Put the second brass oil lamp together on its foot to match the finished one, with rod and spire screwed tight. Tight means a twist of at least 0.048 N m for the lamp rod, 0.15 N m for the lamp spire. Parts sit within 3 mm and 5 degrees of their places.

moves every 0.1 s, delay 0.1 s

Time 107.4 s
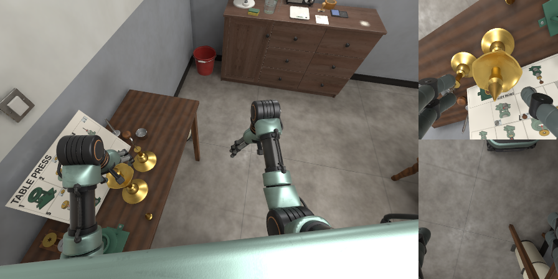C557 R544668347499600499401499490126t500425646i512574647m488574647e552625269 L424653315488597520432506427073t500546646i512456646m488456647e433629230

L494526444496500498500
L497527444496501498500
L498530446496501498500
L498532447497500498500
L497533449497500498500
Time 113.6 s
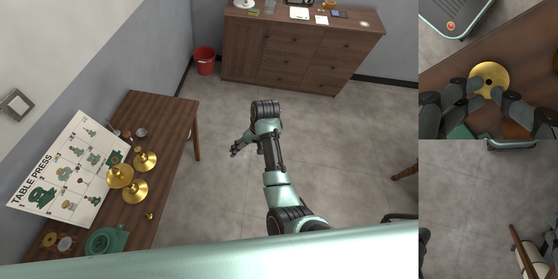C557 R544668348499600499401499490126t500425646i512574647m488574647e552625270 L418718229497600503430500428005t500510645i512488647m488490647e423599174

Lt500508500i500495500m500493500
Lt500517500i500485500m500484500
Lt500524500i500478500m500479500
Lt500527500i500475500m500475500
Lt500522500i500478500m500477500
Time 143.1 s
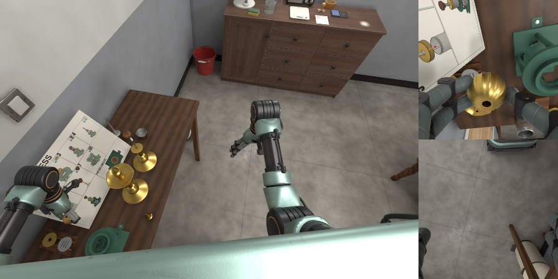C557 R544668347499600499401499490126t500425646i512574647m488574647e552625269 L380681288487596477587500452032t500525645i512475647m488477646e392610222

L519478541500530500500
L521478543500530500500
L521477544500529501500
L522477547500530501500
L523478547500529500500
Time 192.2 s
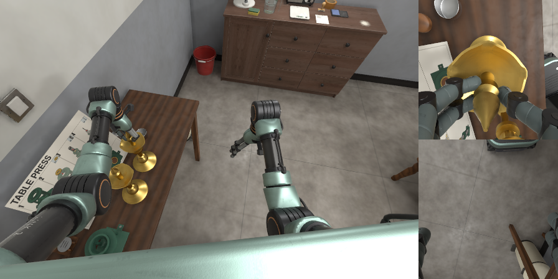C557 R544668347499600499401499490126t500425646i512574647m488574647e552625268 L419671362501600500585499447016t500517644i512484645m488484645e431610283

L498498497500561500500
L498498497500560500500
L499498498500560500500
L499498498500560500500
L499498498500560500500
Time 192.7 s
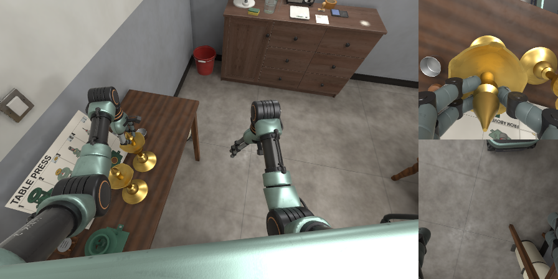C557 R544669347499600499401499490126t500425646i512574647m488574647e551625268 L419672362500600499495499400016t500517644i512484645m488484645e431611283

L499498499500561500500
L499498499500560501500
L500498499500561501500
L500499499500560501500
L500499499499560500500
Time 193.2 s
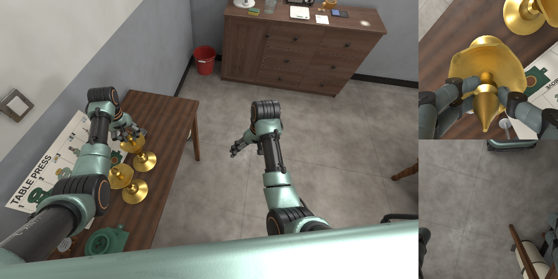C557 R544668347499600499401499490126t500425646i512574647m488574647e552625268 L418672363499600499415499447016t500517644i512484645m488484646e431610283

L500498499499561500500
L500499499500561500500
L501499498500560500500
L501498498500560501500
L501498498500556501500
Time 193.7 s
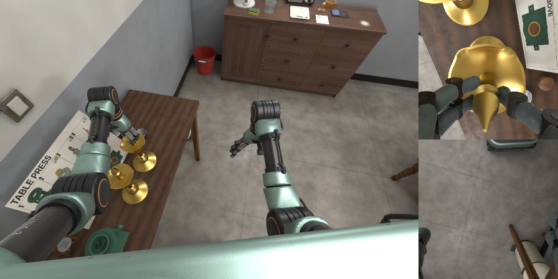C557 R544669347499600499401499490126t500425646i512574647m488574647e552625268 L419672363499600500419499559016t500517644i512484645m488484646e431610284

L501498498500537500500
hold
L500498497500503500500
hold
hold
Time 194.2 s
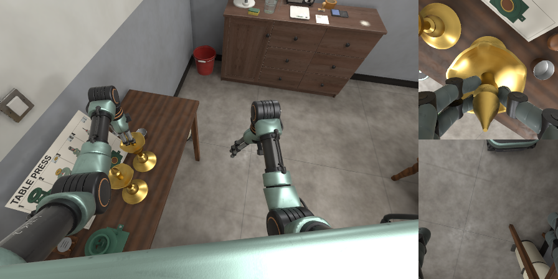C557 R544668347499600499401499490126t500425646i512574647m488574647e552625268 L419672363499600501461499592016t500517644i512484645m488484645e431610284

L500498498500500500500
hold
hold
hold
L501498498501497500500t500480491i500515495m500515494
L501498498501494500500t500491497i500506498m500507498
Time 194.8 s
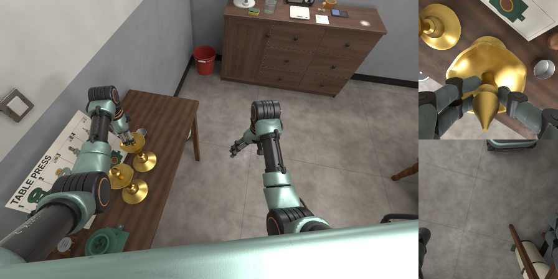C557 R544669347499600499401499490126t500425646i512574647m488574647e552625268 L419672363499600501462499592016t500517644i512484645m488484645e431610284

L500498498500485500500t500501500i500499500m500499500
L500499498500475500500t500502500i500498500m500498500
L500499498500461500500t500502500i500497500m500497500
L500499498500449500500t500503500i500496500m500496500
L500499498500444500500t500505500i500493500m500494500
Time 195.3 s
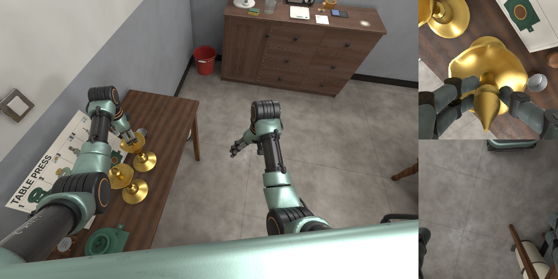C557 R544668347499600499401499490126t500425646i512574647m488574647e552625268 L419672363499600501439498579021t500520645i512483646m488482646e431610284

L500499498500442500500t500506500
L500499498501441500500i500496501m500496501
L501498498501442500500i500498501
L501498498500441500500
L501499498500442500500
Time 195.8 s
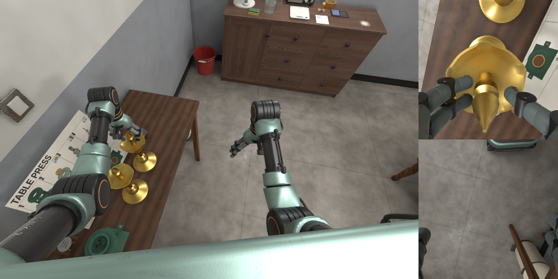C557 R544668347499600499401499490126t500425646i512574647m488574647e552625268 L419672363498600500402498480035t500527645i512475646m488475647e431610283

L501499498500441500500
L502499497500442500500
L501498498500441500500
L501499498500442500500
L500499499501441500500
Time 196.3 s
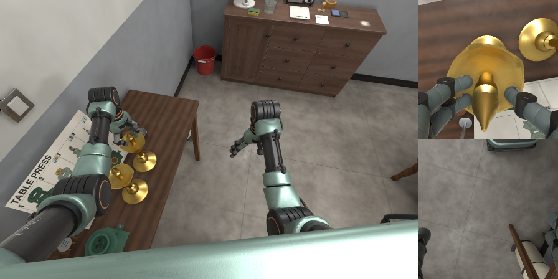C557 R544668347499600499401499490126t500425646i512574647m488574647e552625268 L419672362500600498467498406035t500527645i512475647m488474647e431611283

L501499499501443500500
L501498499501443500500
L501498499500442500500
L501499499500442499500
L501499500500441499500
